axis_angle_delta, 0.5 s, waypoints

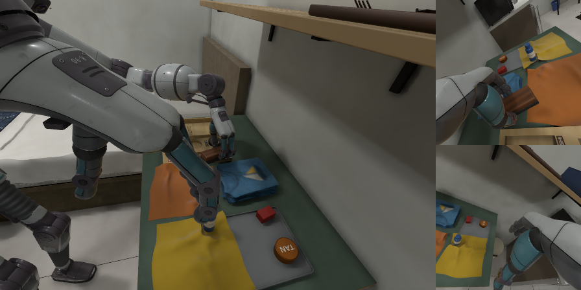R 666 -196 394, 0 0 -100, 100 0 0, 119, tips 21 -14 152, 30 130 154, 6 130 155. L 756 277 107, 0 1 -100, -61 79 1, 40, tips 21 -26 153, 34 -87 154, 10 -87 154. Base. Camera 748 -351 590, 0 81 -59, 99 6 8

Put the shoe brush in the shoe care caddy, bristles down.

right position: 0.0 0.0 0.0; rotation: -0.85 0.50 -0.14 0.1; thumb: 0.0 0.0 0.0; index: 0.0 0.0 0.0
left position: -3.2 7.6 -1.8; rotation: -0.02 0.04 -1.00 19.0; gripper: 2.5; thumb: 0.2 -1.2 -0.2; index: -0.1 0.6 -0.1; middle: 0.0 0.6 -0.1
base: 0.0 0.0 0.0
